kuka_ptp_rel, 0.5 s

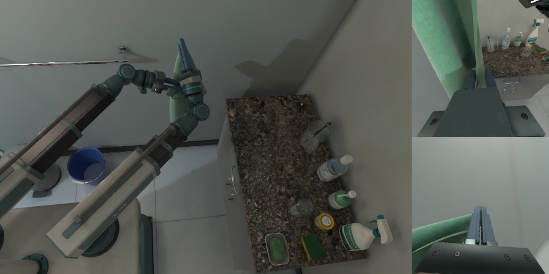R joints 46 49 48 125 -63 2, 597 -485 1418, 84 18 52, -40 -44 80, 3. L joints -40 148 143 61 -55 -72, 572 -498 1203, -2 -92 -39, -100 2 0, 21. Torso joints 807. Camera -75 -442 2075, 43 -12 -90, -12 -99 7

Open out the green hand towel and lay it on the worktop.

R: GRIP(0.4)
L: PTP_REL {A1 -0.37, A2 4.4, A3 4.5, A4 -3.50, A5 -1.37, A6 1.88}
L: GRIP(19.7)
